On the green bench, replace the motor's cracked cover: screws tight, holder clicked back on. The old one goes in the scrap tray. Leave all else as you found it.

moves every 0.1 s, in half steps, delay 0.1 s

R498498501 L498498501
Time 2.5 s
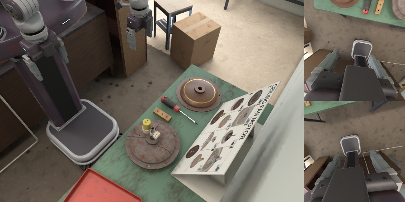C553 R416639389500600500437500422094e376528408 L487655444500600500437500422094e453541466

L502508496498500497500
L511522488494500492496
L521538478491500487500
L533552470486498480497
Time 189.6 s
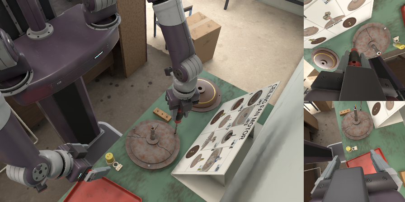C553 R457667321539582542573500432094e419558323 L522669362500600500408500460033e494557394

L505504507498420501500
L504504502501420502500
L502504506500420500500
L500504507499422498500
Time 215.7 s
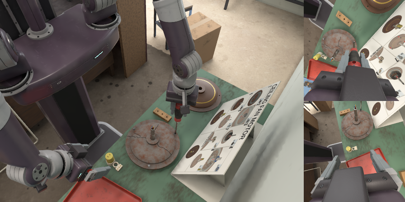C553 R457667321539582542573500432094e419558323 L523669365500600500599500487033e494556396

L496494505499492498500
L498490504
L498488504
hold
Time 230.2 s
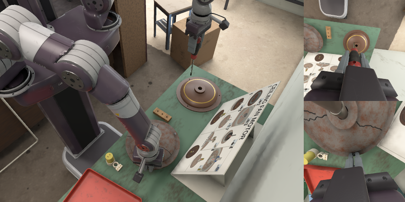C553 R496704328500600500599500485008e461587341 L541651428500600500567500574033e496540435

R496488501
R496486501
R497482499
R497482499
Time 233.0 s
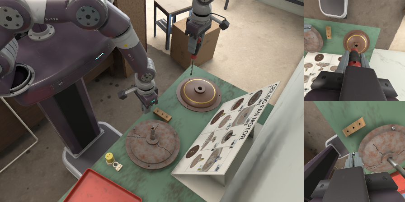C553 R496695387499600500550500413008e461578380 L541651428500600500567500574033e496540434

R561534528501524497500
R555542520501520497500
R537544511502514499500
R518536505
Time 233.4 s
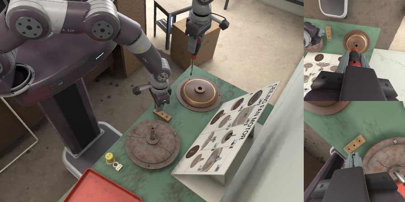C553 R507703392499600500536500407008e466590382 L541651428500600500567500574033e496540434

R506520501
hold
hold
hold
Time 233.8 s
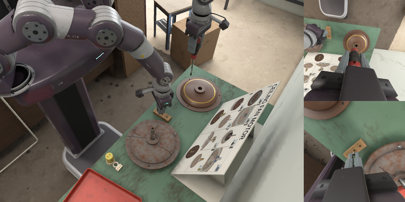C553 R508706392500600500536501407008e467593383 L541651428500600500567500574033e496540435

R499506498
R498514497
R498516497
R499512498499500498500
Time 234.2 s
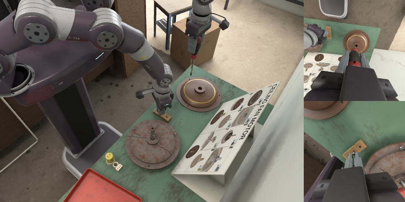C553 R508708391499600500536501407008e467596382 L541651428500600500567500574033e496540434

R499508498
R497504499
hold
R499500498
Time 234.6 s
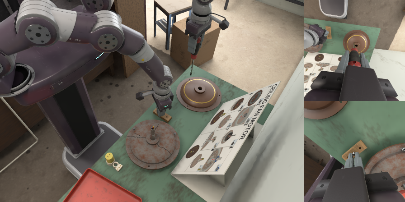C553 R508710391500600500536500407008e467597382 L541651428500600500567500574033e496540435

hold
hold
R499500498
R499504498
R499504498
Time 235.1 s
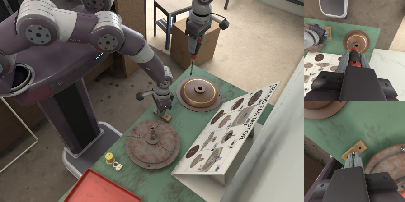C553 R508710391500600500536500407008e467598382 L541651428500600500567500574033e496540434

R500504500
hold
hold
hold
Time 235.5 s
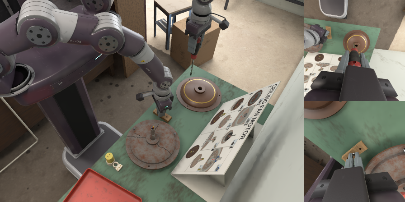C553 R508711391500600500536500407008e467598382 L541651428500600500567500574033e496540434

R499500498500500500514
R499500498500500500511
hold
hold
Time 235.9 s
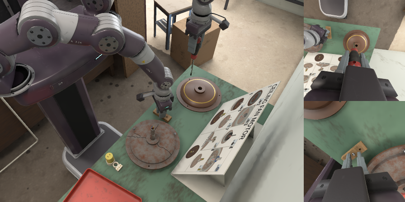C553 R509711391499600500536500407019e467599382 L541651428500600500567500574033e496540434

R496494501
R496490501
R497484499
R497478499
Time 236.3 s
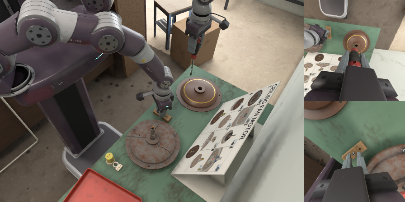C553 R509710391500600500536500407019e467597382 L541651428500600500567500574033e496540435

R494472499500504500504
R486470497500510500500
R478464496500516500500
R468456496500524500500
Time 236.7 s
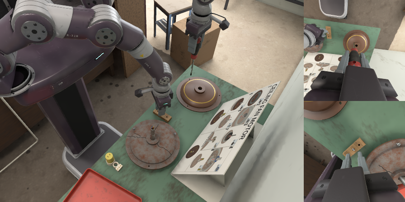C553 R506704391500600500530500405023e466590382 L541651428500600500567500574033e496540434

R464458491500530500500
R464470483500532500500
R468482478500532500503
R468490476498530501500
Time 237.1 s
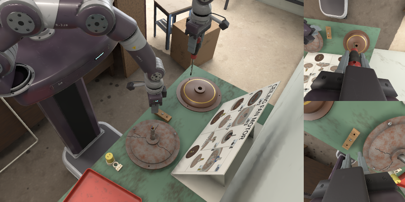C553 R500697388501600500507500400026e463581380 L541651428500600500567500574033e496540434

R467496477499530503497
R468496476501532502500
R466496475500532500500
R466494475500530500506
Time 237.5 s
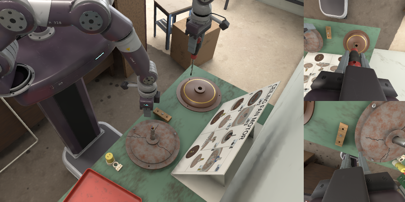C553 R493696383500600500484500401026e461577377 L541651428500600500567500574033e496540435

R464496476500530500500
R466496475500530500500
R466498475498530501500
R466498472498532501500
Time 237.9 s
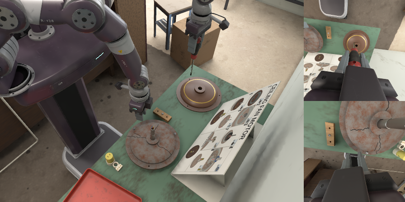C553 R486696378500600500462500407022e459574374 L541651428500600500567500574033e496540435

R466504472500532500500
R469510473500530500500
R471518476500526500500
R480522482500520500500
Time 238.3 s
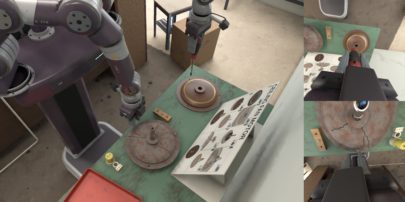C553 R480698372500600500443500418022e458574370 L541651428500600500567500574033e496540435

R488520489500512500500
hold
R497500499
hold
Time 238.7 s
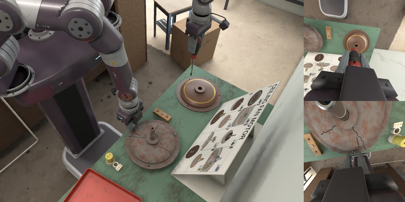C553 R479701371500600500439500421022e459577369 L541651428500600500567500574033e496540435

hold
R497504499500500500496
R497512499
R497516499
R496514501
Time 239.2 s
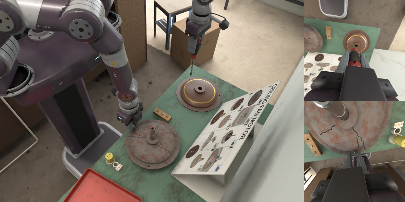C553 R479703371500600500439500421018e460579370 L541651428500600500567500574033e496540435

R496510501
R496506501
R497502499
hold
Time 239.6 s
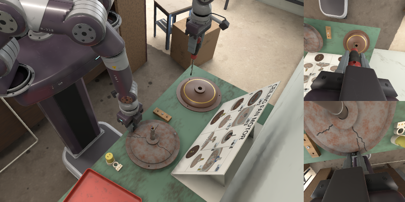C553 R478705371500600500439500421018e460580370 L541651428500600500567500574033e496540435

R499498498500502500482
hold
R498498501
hold
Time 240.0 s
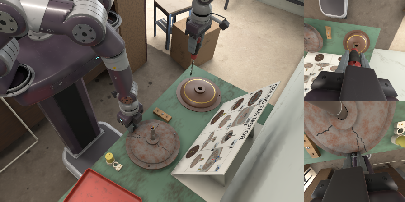C553 R479705371499600500438500422018e460580370 L541651428500600500567500574033e496540435

hold
hold
hold
hold
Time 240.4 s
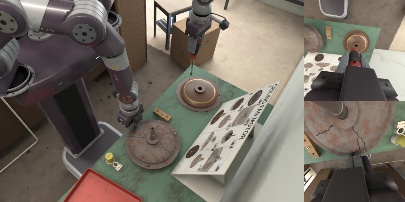C553 R479705371499600500438500422008e460580370 L541651428500600500567500574033e496540435

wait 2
R497496499
R497492499
R497488499
R497486499
R497482499
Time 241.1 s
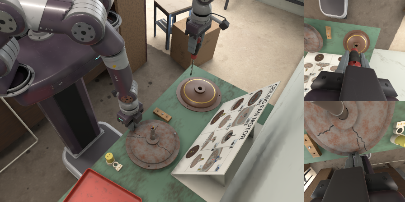C553 R479703371500600500438500422008e459579370 L541651428500600500567500574033e496540435

R501480502
R507478510
R516480520500502500500
R531488534500510500500
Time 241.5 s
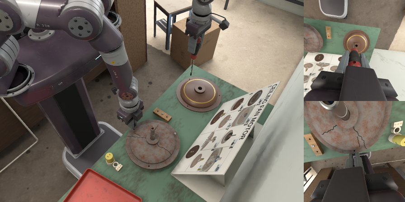C553 R480699372500600500438500422008e459575371 L541651428500600500567500574033e496540435

R542496546500520500500
R549502553500526500500
R550504555501528497500
R552506557501528497500
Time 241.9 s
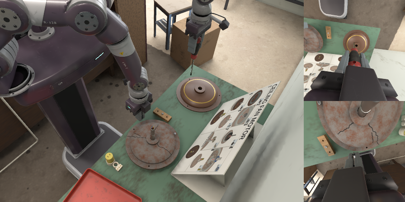C553 R490699382499600500427499432008e461579378 L541651428500600500567500574033e496540435

R552508557502528499500
R546514553502526499500
R542520546502524499500
R529526536501520497500
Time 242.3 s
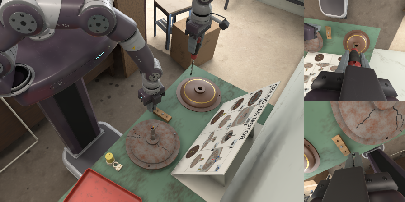C553 R500702394499600500415499448008e464587385 L541651428500600500567500574033e496540434

R516528523501514497500
R504518509502508499500
hold
hold
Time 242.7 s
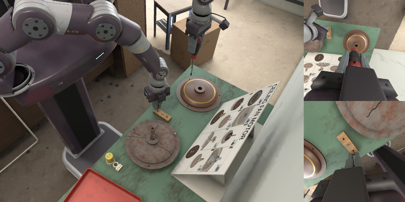C553 R504706398499600500410499456008e465592387 L541651428500600500567500574033e496540434

hold
R498506501
R501512502
R501512502
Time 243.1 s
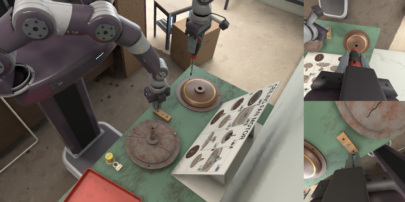C553 R504707398499600500410499456008e466594387 L541651428500600500567500574033e496540434

R500510500
hold
R499502498
hold
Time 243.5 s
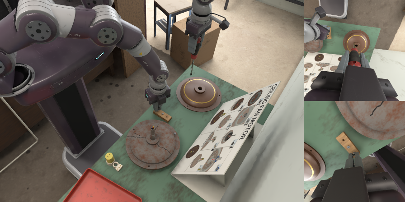C553 R505710398499600500410499456008e466595387 L541651428500600500567500574033e496540434

hold
hold
R497500499499500498500
hold
R498502501
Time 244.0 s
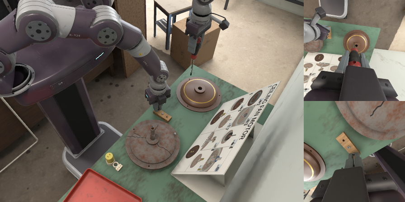C553 R505710398500600500410500456008e466596387 L541651428500600500567500574033e496540434

R498504501
R497504499
R497504499
hold
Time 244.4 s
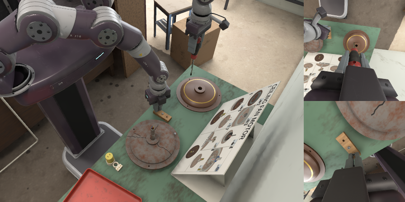C553 R505711398500600500410500456008e466597387 L541651428500600500567500574033e496540434

hold
hold
R497498499500500500540
R497498499500500500540
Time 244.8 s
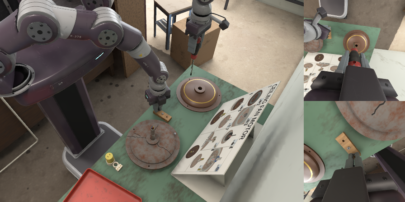C553 R505711398500600500410500456010e466597387 L541651428500600500567500574033e496540434

R497498499500500500540
R497498499500500500540
R497498499502500499540
R497498499502500499516
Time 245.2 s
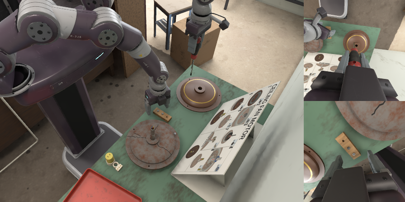C553 R505711398500600500410500456090e466597387 L541651428500600500567500574033e496540434

R497498499500500500500
hold
R498496501
R498490501
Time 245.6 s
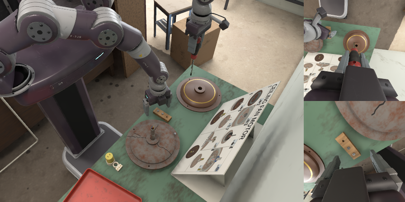C553 R505711398500600500410500456094e466597387 L541651428500600500567500574033e496540434

R497484499
R496478498
R498476497500504500487
R503480493500510500500
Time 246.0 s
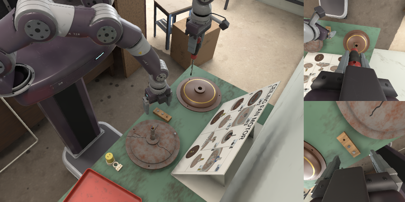C553 R505707398500600500410500457087e466593387 L541651428500600500567500574033e496540434

R508480490500520500468
R511472485500528500500
R512468482500532500474
R514468481500534500500
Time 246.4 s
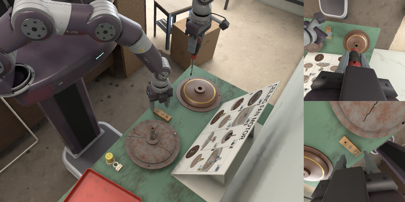C553 R507702395500600500403500474028e466590384 L541651428500600500567500574033e496540434

R514474478500534500494
R514480478500534500500
R513488476500534500500
R512494475500534500500
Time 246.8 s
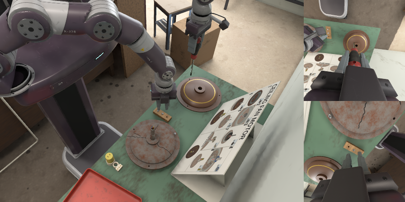C553 R511698390500600501400500500022e467587381 L541651428500600500567500574033e496540434

R510496476498534501500
R510496476497534499500
R512496475499534498500
R511496473500534500500
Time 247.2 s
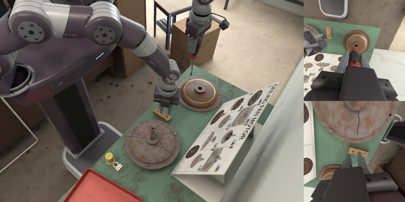C553 R514698385500600500403500525022e468588378 L541651428500600500567500574033e496540435

R512496472500534500500
R512496472499532498500
R513496474499534498500
R511496473500534500500
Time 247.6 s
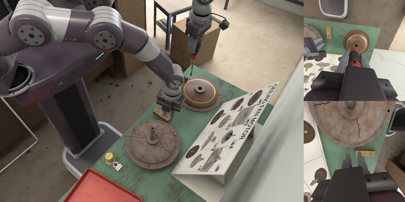C553 R517697379500600500412500548022e469590374 L541651428500600500567500574033e496540435

R511498473500534500500
R511496473499534498500
R509496474499534498500
R511496473500534500500
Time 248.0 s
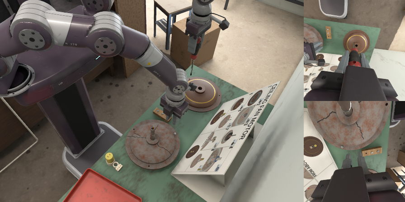C553 R520697374500600500428500569022e470591371 L541651428500600500567500574033e496540435

R511496473500534500500
R510496476499532498500
R509500474499532498500
R506508474500534500500
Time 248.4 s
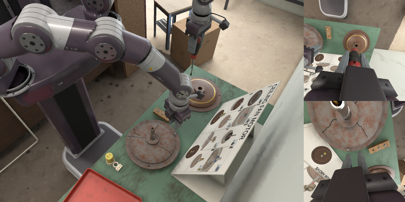C553 R522697368500600500447500585022e470593368 L541651428500600500567500574033e496540435

R504516478500530500500
R503518483499522498500
R499516488499514498500
hold
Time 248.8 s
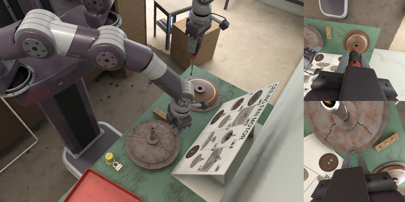C553 R523701364499600500462500593022e471597365 L541651428500600500567500574033e496540435

hold
hold
hold
R500506500500500500496
R501514502
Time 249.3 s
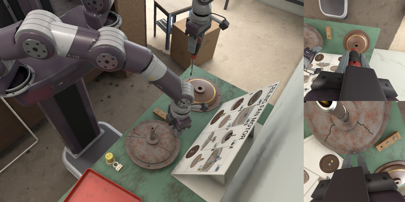C553 R523701364500600500463500593022e471598365 L541651428500600500567500574033e496540435

R501516502
R500512500
R497510499
R497506499
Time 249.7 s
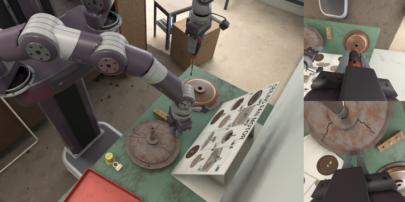C553 R524704364499600500463500593018e472602365 L541651428500600500567500574033e496540435

hold
hold
R496498501502500499482
hold
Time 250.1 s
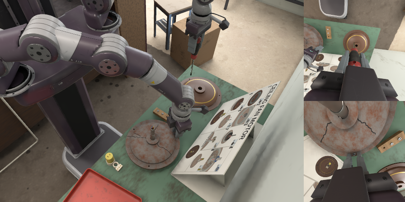C553 R524705364500600500463500593018e472602365 L541651428500600500567500574033e496540435

R497498499
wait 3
R497496499
R497492499
R497488499
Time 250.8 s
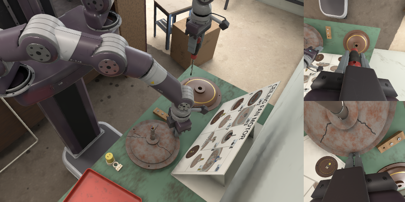C553 R524705364500600500463500593008e471601365 L541651428500600500567500574033e496540435

R498484501
R498480501
R497478502
R495480511
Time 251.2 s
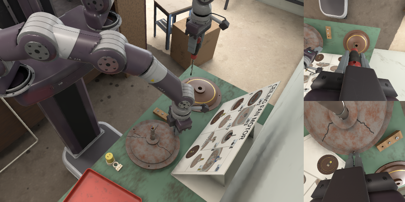C553 R524702365500600500463500593008e471598365 L541651428500600500567500574033e496540435

R493486525
R486492544500496500500
R479496558500494500500
R477502565500492500500
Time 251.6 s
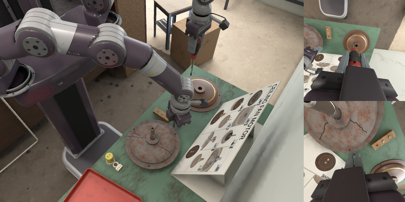C553 R523700371500600500461500592008e471595371 L541651428500600500567500574033e496540435

R477506565501492502500
R476514560501494502500
R479520554500496500500
R483524539
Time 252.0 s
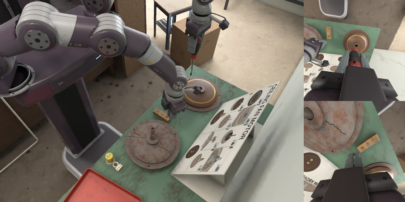C553 R518702385499600500457500590008e469596379 L541651428500600500567500574033e496540435

R490524524
R492516510
hold
R497498499
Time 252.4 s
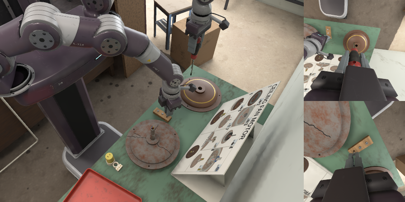C553 R517706389500600500456500590008e469599381 L541651428500600500567500574033e496540434

hold
hold
R500506500
R500512500
